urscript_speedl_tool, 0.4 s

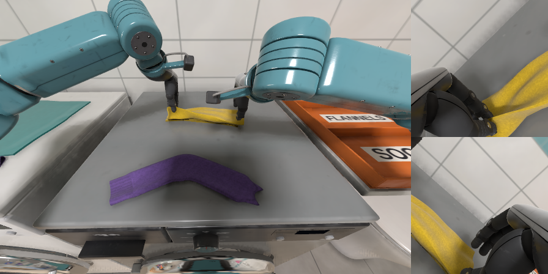R 92 187 340, 3 94 35, 7 -35 94, 31, tips 15 24 124, 21 70 125, 4 70 125. L -102 205 396, 0 100 0, 1 0 -100, 0, tips 18 -36 125, 22 -50 126, 3 -45 124. Base. Head 0 40. Camera 259, 0 65 76, 100 0 0

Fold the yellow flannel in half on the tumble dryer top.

speedl(in_tool([-0.001, -0.014, 0.013, -0.27, -0.02, 0.07]), a=5) # right
rq_move(173) # right
set_thumb([0.000, 0.000, 0.000]) # right
set_index([0.000, 0.000, 0.000]) # right
set_middle([0.000, 0.000, 0.000]) # right
speedl(in_tool([0.000, 0.000, 0.000, 0.00, 0.00, 0.00]), a=5) # left
rq_move(254) # left
set_thumb([0.000, 0.000, 0.000]) # left
set_index([0.000, 0.000, 0.000]) # left
set_middle([0.000, 0.000, 0.000]) # left
set_base([0.000, 0.000, 0.000])
set_head([0.00, 0.00])
